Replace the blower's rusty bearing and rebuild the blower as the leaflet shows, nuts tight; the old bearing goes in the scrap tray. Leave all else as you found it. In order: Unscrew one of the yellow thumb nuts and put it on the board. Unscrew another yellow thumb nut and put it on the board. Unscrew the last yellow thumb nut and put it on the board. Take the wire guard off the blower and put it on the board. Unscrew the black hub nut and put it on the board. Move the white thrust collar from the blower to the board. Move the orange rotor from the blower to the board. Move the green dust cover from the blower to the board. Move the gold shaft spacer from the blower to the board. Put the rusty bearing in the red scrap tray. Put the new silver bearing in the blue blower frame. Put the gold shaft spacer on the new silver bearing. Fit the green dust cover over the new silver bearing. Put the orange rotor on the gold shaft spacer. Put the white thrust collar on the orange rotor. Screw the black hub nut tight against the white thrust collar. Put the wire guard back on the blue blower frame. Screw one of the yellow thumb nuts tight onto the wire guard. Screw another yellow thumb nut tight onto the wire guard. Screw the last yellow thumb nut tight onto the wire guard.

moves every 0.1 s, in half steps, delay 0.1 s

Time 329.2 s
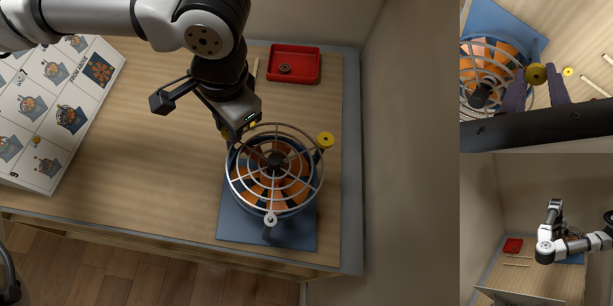C563 R495608312500600500454501589026e406561327

R500498500500532500500
R500498500
R500500500500492500500
R500500500500450500500
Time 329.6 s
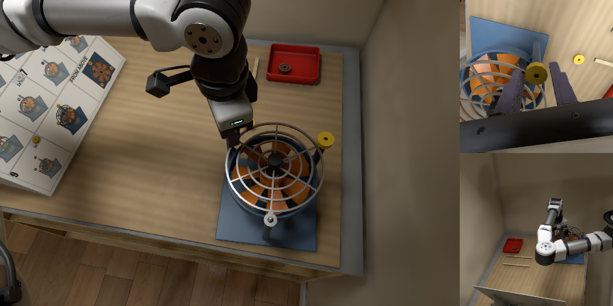C563 R495607312500600500466501594035e407561327

R500500500500406500500
R500500500500380500500
R500500500500376500500
R500498500500376500500
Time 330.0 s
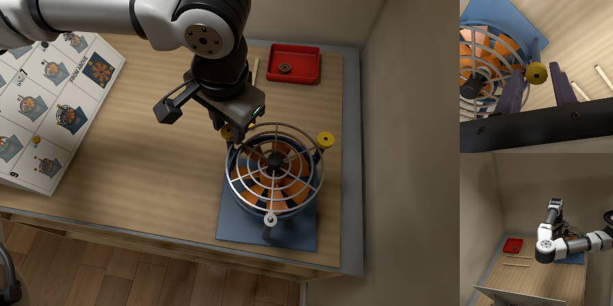C563 R495607312500600500411500546035e406557326

R500498500500376500500
R500500500500374500500
R500502500499374498500
R500500500499376498500
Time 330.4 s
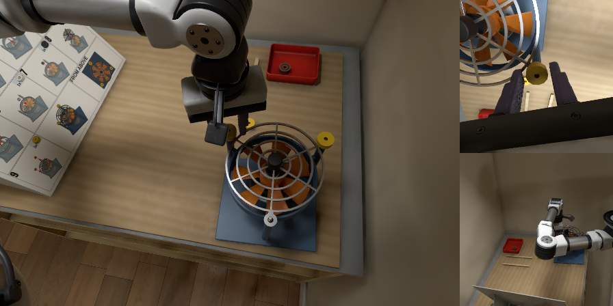C563 R495607312500600501408500462035e406551325

R500500500500376500500
R500500500500374500500
R500500500500374500500
R498500501499376498500
